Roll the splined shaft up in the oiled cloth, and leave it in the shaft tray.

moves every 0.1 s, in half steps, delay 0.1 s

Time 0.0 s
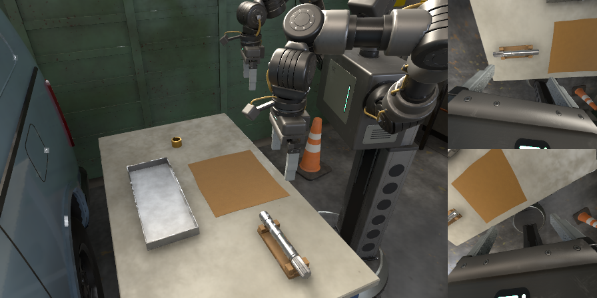C533 R519600504500600500490500599110e567518557 L530605393500600500489500599110e593533388

hold
B504500505
B514500519
B526501537
L495504495 B536502552
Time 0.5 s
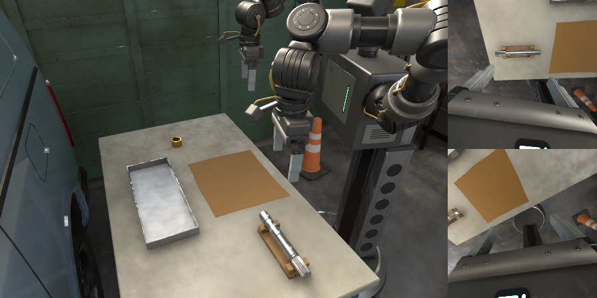C533 R517599500500600500486500599110e564518555 L532604390500600500486500599110e594533387

R493504491 L495506491 B543502559
B545502561
B542502559
B533502548
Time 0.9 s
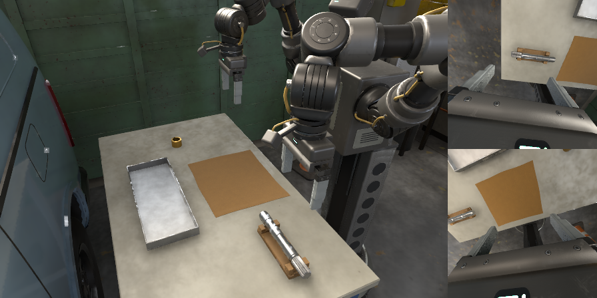C533 R501600475500600500469500595110e541518539 L537605369500600500468500595110e599533379

B523501532
B511500513
R503498508 L501496508
hold
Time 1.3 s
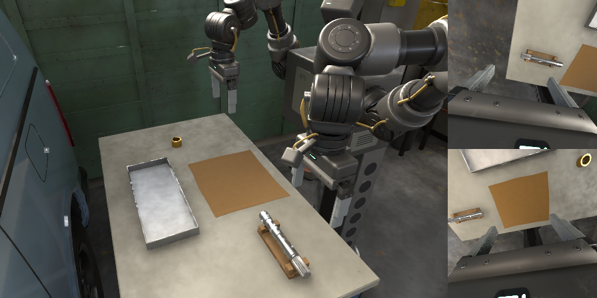C533 R497600463500600500461500592110e528518528 L541605360500600500461500592110e603533374

hold
hold
R498500496
hold
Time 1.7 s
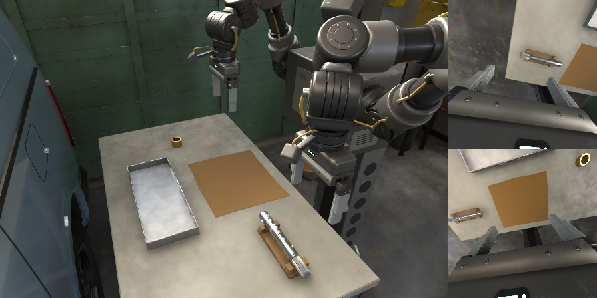C533 R497600464500600500461500592110e528518528 L541605361500600500461500592110e603533374

hold
hold
hold
hold
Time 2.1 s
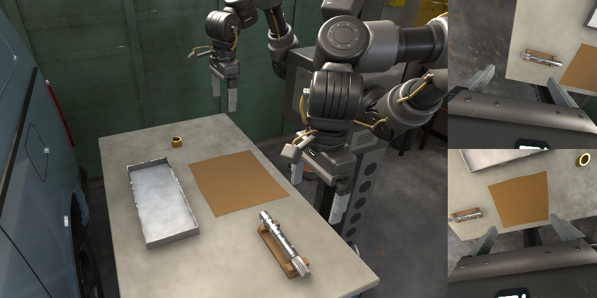C533 R497600464500600500461500592110e528518528 L541605361500600500461500592110e603533374

R502504502500512500500
R503510508500526500500
R504518517500542500500
R505526523500558500500e461510521
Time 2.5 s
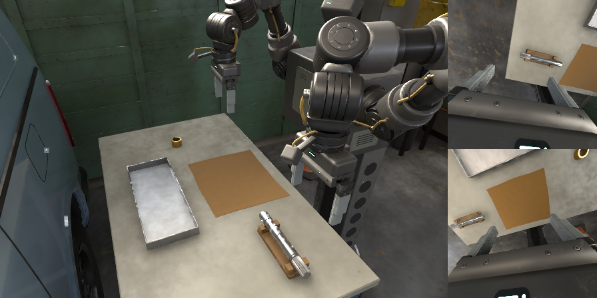C533 R498601465500600500473500596110e527518529 L541605361500600500461500592110e603533374

R507534529500580500500e434522530
R506540533500596500500e432526532
R508544537500604500500
R510544537500606500500
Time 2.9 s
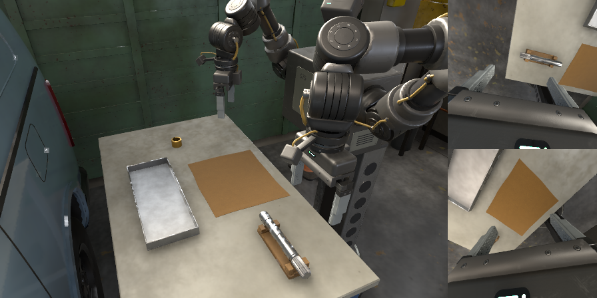C533 R499609471500600500535500594110e516522535 L541605361500600500461500592110e603533374

R512544538500608500500
R510544535500608500500
R510546537500610500500e461524523
R510546537500610500500e465522522
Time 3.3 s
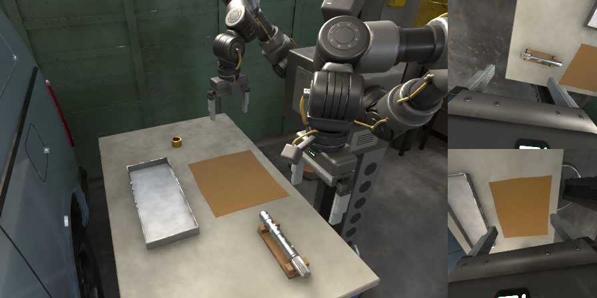C533 R501619479500600500592500539110e505528541 L541605361500600500461500592110e603533374

R512544538500610500500e463526522
R512544538500608498500e465528520
R510546537500610498500e468526518
R510544537500608500500e472526517
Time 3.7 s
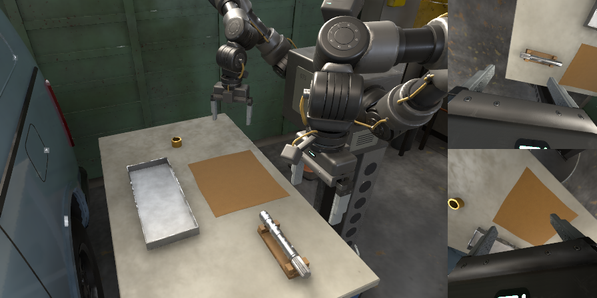C533 R504629487500600500591500460110e497533546 L541605361500600500461500592110e603533374

R510544537500608500500e472526515
R510546537500610500500e474526513
R510544537500610500500e477524509
R510544537500610500500e479524509
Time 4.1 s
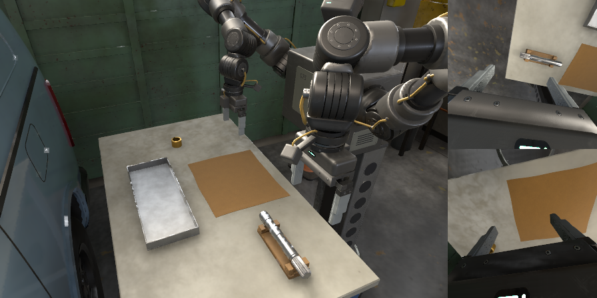C533 R506639495500600500533500406110e491539549 L541605361500600500461500592110e603533374

R510544537500610500500e481524508
R510546537500608500500e483524504
R510544535500606498500e484522502
R510542535500602498500e486520502
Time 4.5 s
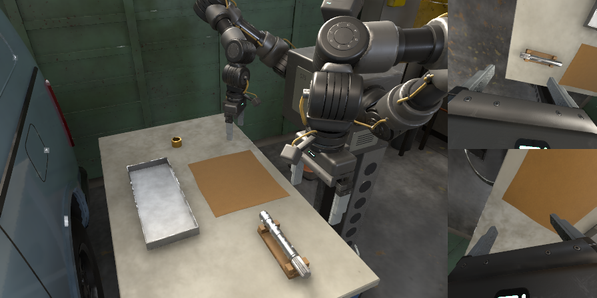C533 R508648503500600500455500411110e487544551 L541605361500600500461500592110e603533374

R508536531500588500500e486518500
R507528525500572500500e490516499
R506518517500550500500e492512499
R505514511502532500500e494508497
